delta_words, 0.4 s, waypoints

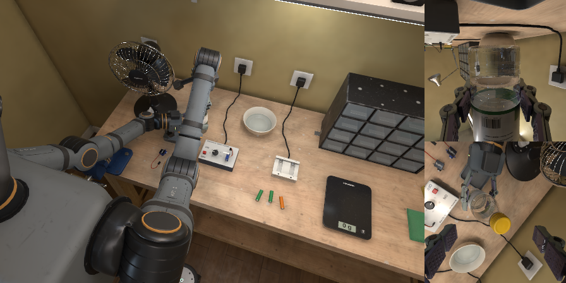R -44 689 685, -14 93 35, -33 -38 87, 106. L -37 856 701, 96 19 18, -19 1 98, 58. Camera 971, 0 82 57, 100 0 0

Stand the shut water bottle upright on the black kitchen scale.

R right 2 down 3 near 9 tipaway 14 ccw 24 tipright 9 L right 0 close 9
